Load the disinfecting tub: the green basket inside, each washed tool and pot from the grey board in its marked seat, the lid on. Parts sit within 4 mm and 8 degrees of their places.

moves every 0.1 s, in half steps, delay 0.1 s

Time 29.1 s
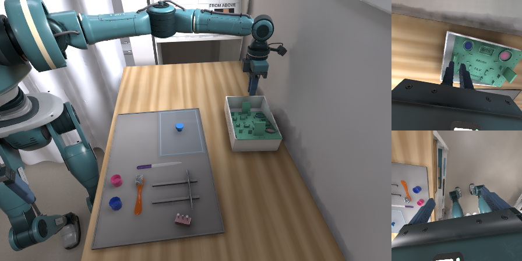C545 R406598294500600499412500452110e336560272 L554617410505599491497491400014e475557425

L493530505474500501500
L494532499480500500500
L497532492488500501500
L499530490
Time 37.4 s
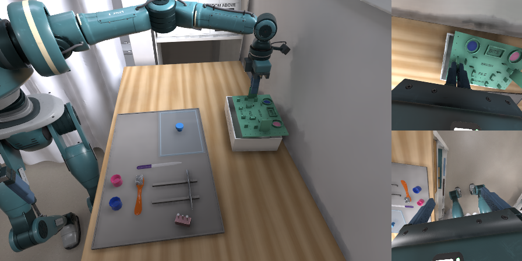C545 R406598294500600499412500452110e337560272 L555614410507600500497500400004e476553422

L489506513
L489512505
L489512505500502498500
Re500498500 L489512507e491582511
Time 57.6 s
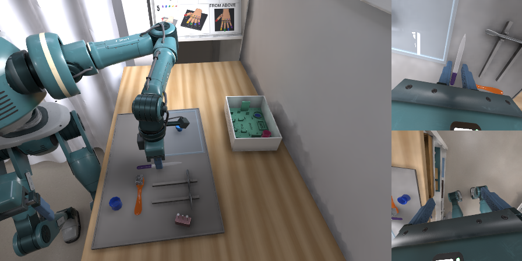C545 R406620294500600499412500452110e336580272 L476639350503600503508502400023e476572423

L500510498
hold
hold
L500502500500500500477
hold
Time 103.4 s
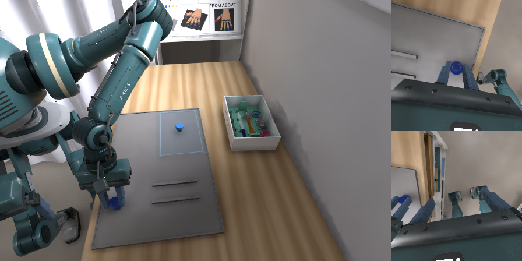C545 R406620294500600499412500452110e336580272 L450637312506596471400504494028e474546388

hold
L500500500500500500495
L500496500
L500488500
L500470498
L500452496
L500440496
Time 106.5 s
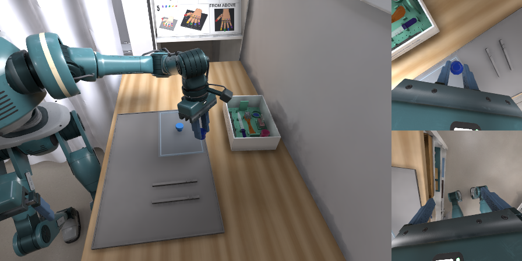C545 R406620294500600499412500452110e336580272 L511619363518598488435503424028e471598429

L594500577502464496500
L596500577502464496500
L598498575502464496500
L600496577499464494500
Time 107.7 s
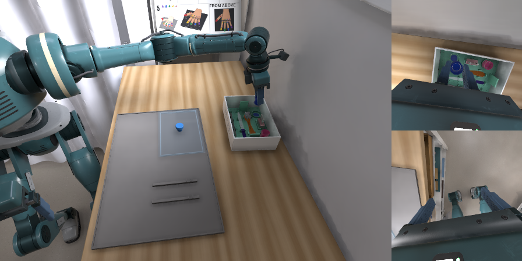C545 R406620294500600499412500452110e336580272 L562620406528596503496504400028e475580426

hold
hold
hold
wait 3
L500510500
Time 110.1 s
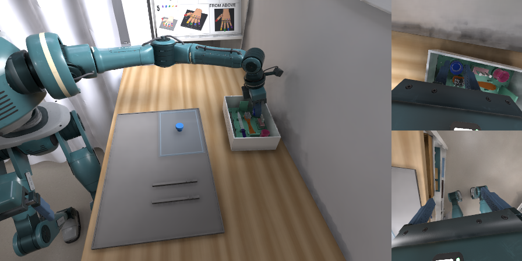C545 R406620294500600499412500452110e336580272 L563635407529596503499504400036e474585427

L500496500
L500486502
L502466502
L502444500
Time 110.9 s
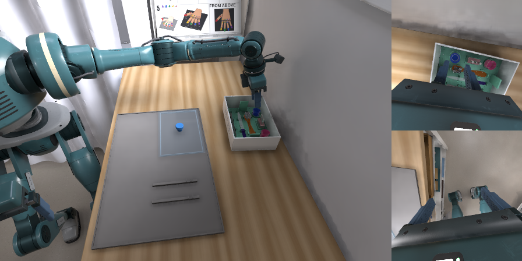C545 R406620294500600499412500452110e336580272 L557622405527596503499503400037e474586428

L396498472499496512500e474566521
L390502469499496512500e471552526
L392504469499498512500e472530532
L392506469499498512500e472512538
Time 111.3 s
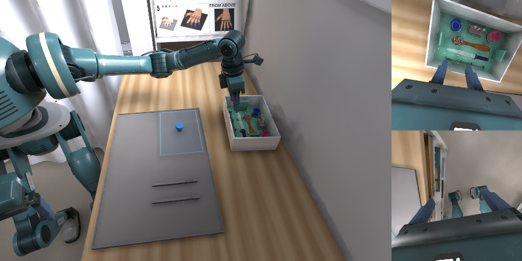C545 R406620294500600499412500452110e336580272 L533621398520598503502502400042e467601434

L390506471500496514500e473498542
L390504469500496514500e473486543
L392504471500498514500e476478539
L390504471500498514500e478480535
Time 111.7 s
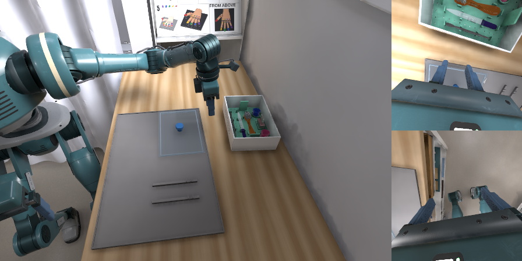C545 R406620294500600499412500452110e336580272 L514622393513599503504503400042e463601440

L398506472498496514500e483488524
L412510472497496512500e486498518
L433512478499498510500
L456510485
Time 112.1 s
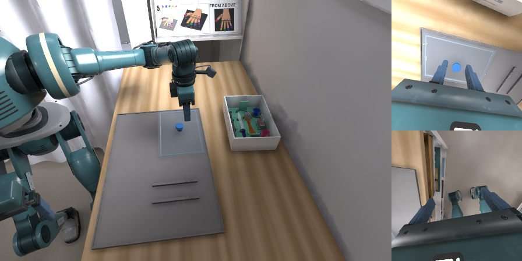C545 R406620294500600499412500452110e336580272 L495623388505600503506502400042e459598446

L475506491
L487504495
hold
hold
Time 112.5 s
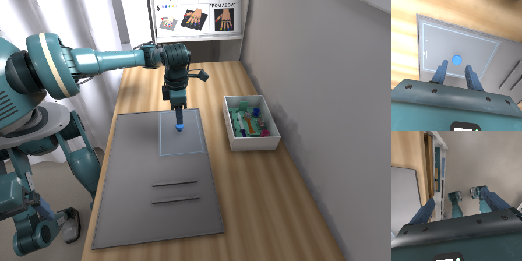C545 R406620294500600499412500452110e336580272 L490624386503600503506503400042e458599446

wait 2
L500510500
L500520500
L500536500
L500546500
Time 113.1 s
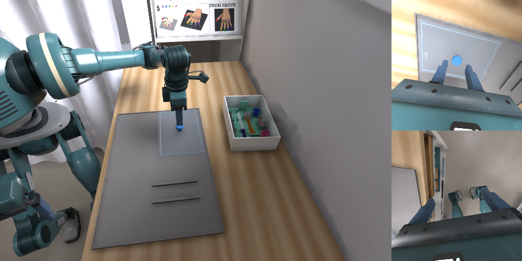C545 R406620294500600499412500452110e336580272 L490626386503600503506503400042e458599447

L500544500
L498534498
L498524498
L498516500
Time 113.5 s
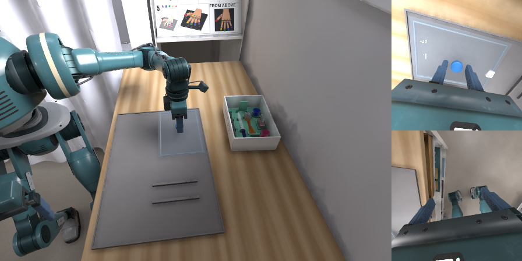C545 R406620294500600499412500452110e336580272 L490635386503600503506503400042e455601448

L500508500
hold
hold
L500500500500500500476
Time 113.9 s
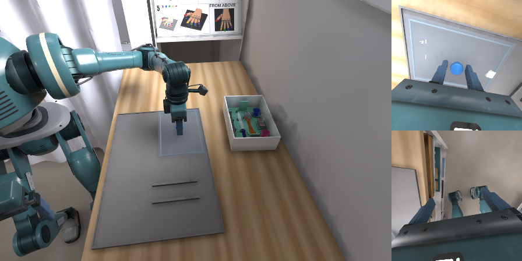C545 R406620294500600499412500452110e336580272 L490637386503600503506503400042e455601449

hold
hold
hold
hold
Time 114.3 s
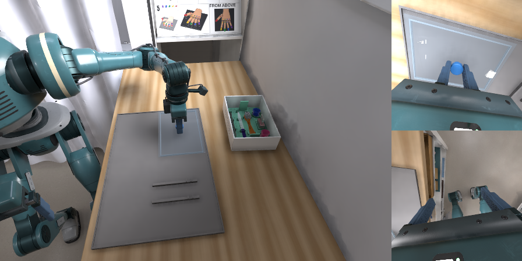C545 R406620294500600499412500452110e336580272 L490637386503600503506503400027e455601449

hold
L500498500
L500490500
L500478500
L500458500
L500440500e517484490
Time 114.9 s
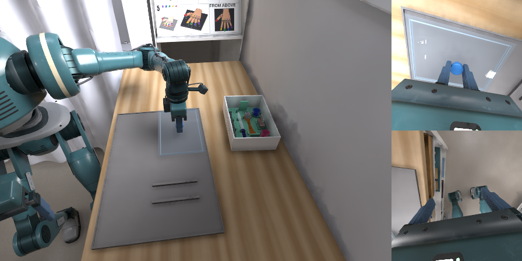C545 R406620294500600499412500452110e336580272 L489635386503600503506503400026e455601448

L500430498e521474489
L500432498e519462494
L502448500e512462501
L500468502e506470501
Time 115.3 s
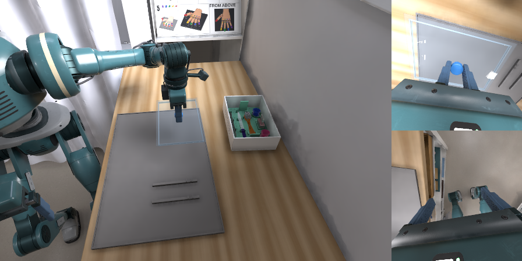C545 R406620294500600499412500452110e336580272 L489622386503600503506502400026e459596446

L500484500e504486500
Le502496500
hold
hold
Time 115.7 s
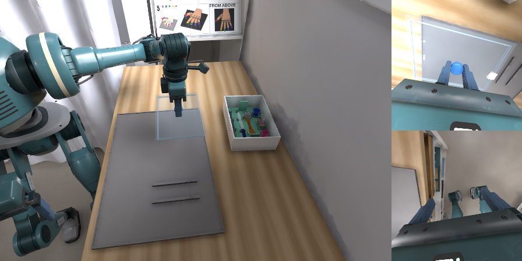C545 R406620294500600499412500452110e336580272 L490617386503600503506503400026e460592447

L510500501
L520500502
L541498503498502500500
L559498505
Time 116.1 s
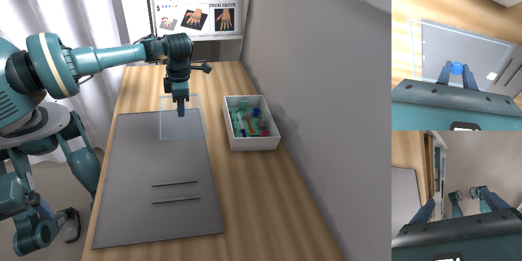C545 R406620294500600499412500452110e336580272 L492617386503600503506503400026e461592446

L579502507500502498500e519498478
L596504509500504496500e525496471
L606502510e526488469
L606502512500504496500e528478466
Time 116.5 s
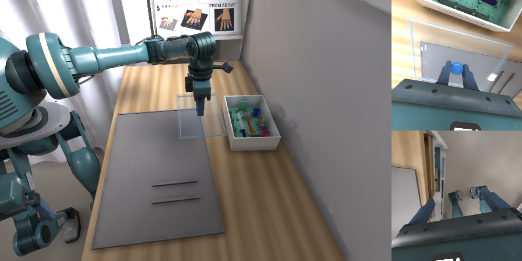C545 R406620294500600499412500452110e336580272 L510618387503600501503501400026e464591442

L608498509500504496500e532472460
L608498509500504496500
L606494508
L600494508500502496500
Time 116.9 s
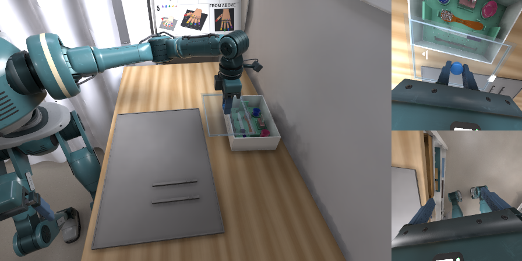C545 R406620294500600499412500452110e336581272 L532618389504600501501501400026e471585434

L588494510500504496500
L571498508
L551498504500502496500e513464458
L532500502e507472473
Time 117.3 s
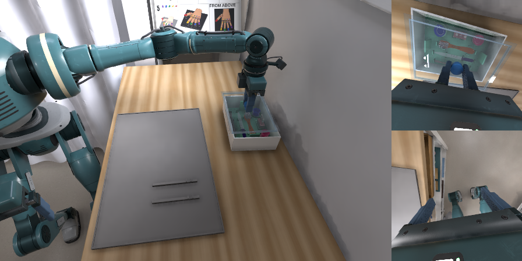C545 R406620294500600499412500452110e336581272 L549617391506600500499500400026e477576422

L516498500
hold
hold
hold
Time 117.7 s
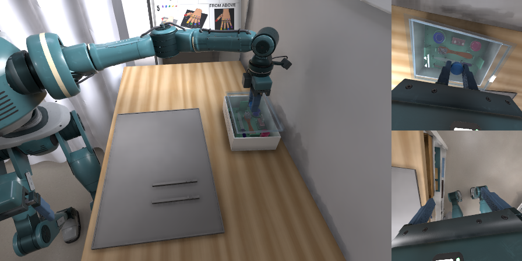C545 R406620294500600499412500452110e336581272 L552617391507600500498500400026e478572418

L500500500
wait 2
L500506502
L502510502
L502514502
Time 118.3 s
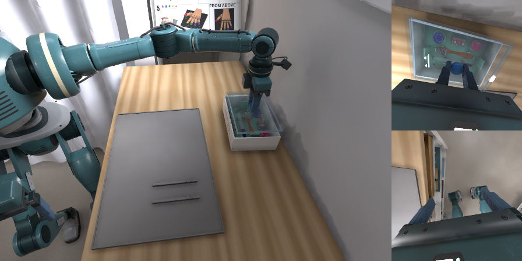C545 R406620294500600499412500452110e336580272 L552618391507600500498500400026e478572418

L502512500500502500500
L500510500
L500508500
L496504502
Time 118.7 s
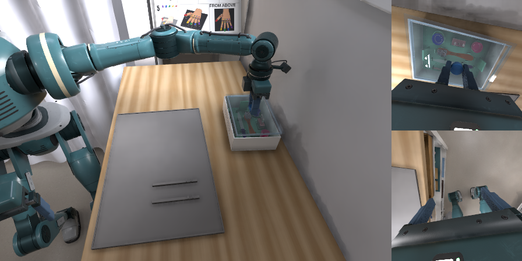C545 R406620294500600499412500452110e336580272 L552621391507600500498500400026e478573418

L495502507
L493500507
L493500507
L494506503502500504500
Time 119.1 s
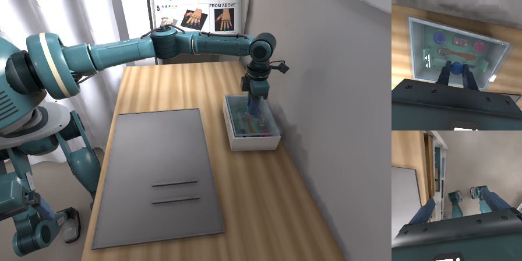C545 R406620294500600499412500452110e336580272 L551621392507600500498500400026e477574420

L498510500507500507500
L500512500507500507500
L502510500
hold
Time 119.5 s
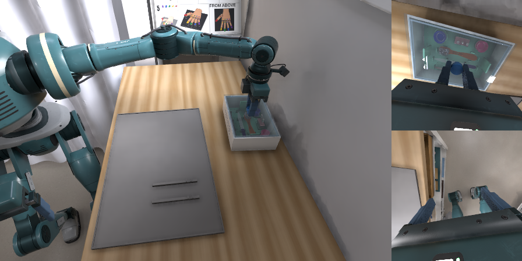C545 R406620294500600499412500452110e336580272 L551623393503600503498503400026e478573418

hold
hold
L500500500500500500515
L500500500500500500513
hold
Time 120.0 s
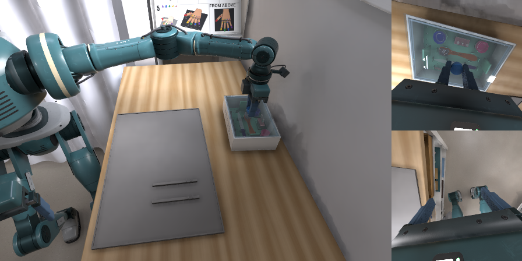C545 R406620294500600499412500452110e336580272 L551624393503600503498503400029e478573417

hold
L500496500
L500486500
L496472500
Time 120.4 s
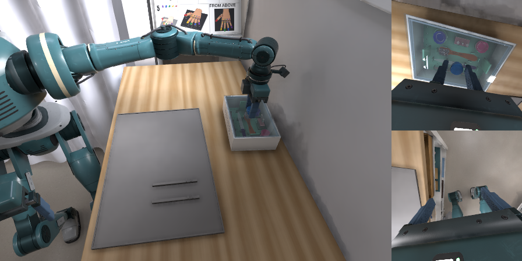C545 R406620294500600499412500452110e336580272 L551624393503600503498503400039e478573417

L492456499
L473448497500500500520
L447446496
L431454498
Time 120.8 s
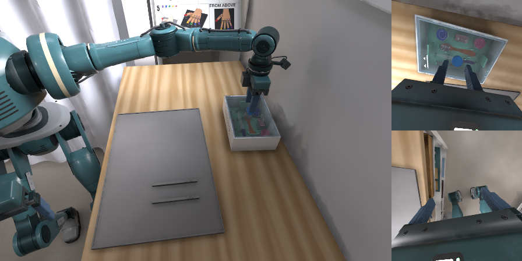C545 R406620294500600499412500452110e336580272 L548615392503600503498503400043e478572419

L433464498
L447476496
L466486498
L482492500
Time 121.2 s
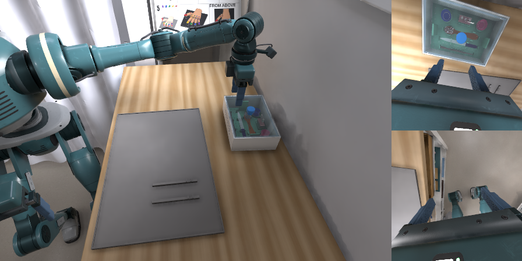C545 R406620294500600499412500452110e336580272 L535607391504600502498503400059e474581428

hold
hold
hold
hold
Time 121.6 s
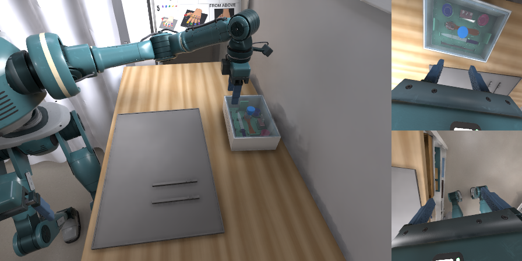C545 R406620294500600499412500452110e336580272 L533606392503600503498503400059e474581428

hold
hold
hold
hold
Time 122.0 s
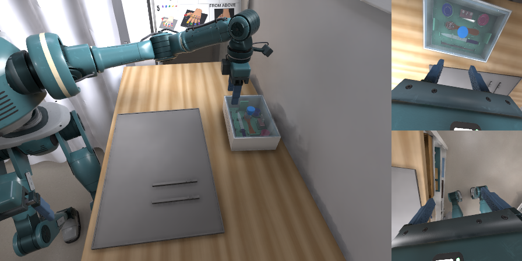C545 R406620294500600499412500452110e336580272 L533606392503600503498503400059e474581428

hold
hold
hold
hold
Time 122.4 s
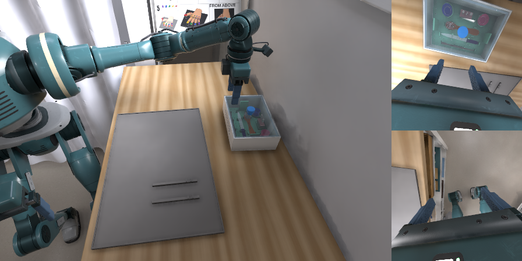C545 R406620294500600499412500452110e336580272 L533606392503600503498503400059e474581428

done
